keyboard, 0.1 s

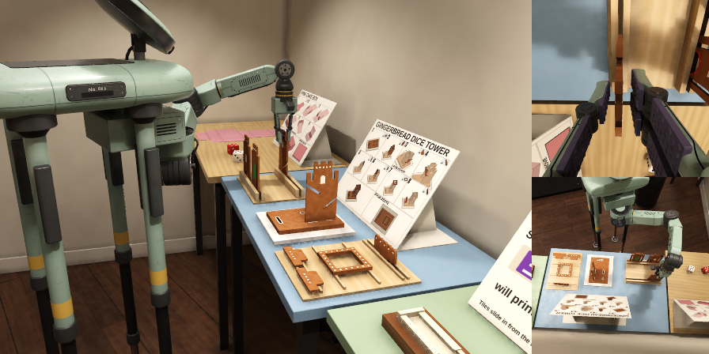R 68 384 1575, 0 100 0, -96 0 -27, 22. Base. Camera 1418, 0 32 95, 100 -1 0

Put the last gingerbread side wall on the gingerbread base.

> f2
